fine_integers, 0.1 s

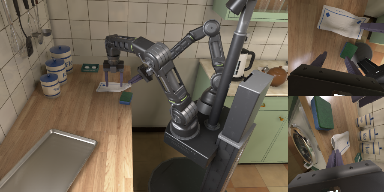R 548 64 46, 60 51 -62, 48 40 78, 3. L 514 236 124, 0 0 -100, -71 -70 0, 70. Camera -315 967 824, 52 -63 -58, -75 -66 5
54773,6377,4571,10725,23055,11133,275,51355,23629,12375,28954,-12138,56,7011

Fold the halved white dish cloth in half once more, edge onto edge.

54743,6350,4509,10735,23052,11189,8,51360,23630,12372,28958,-12139,50,7011
